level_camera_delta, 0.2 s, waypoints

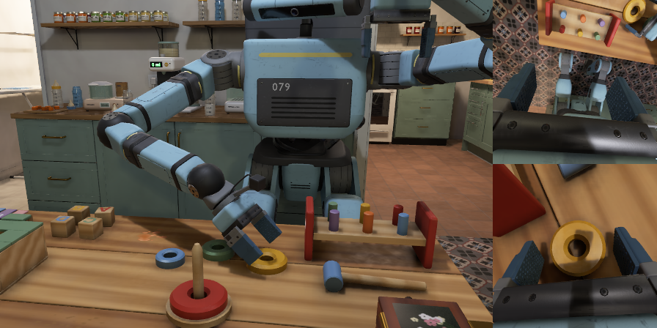R 33 366 747, 67 67 -31, -42 0 -91, 94. L 276 -11 774, 0 100 0, -99 0 14, 94. Camera 410, 0 26 97, 100 0 0

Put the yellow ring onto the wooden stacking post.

R508513496500500500500 L500500500
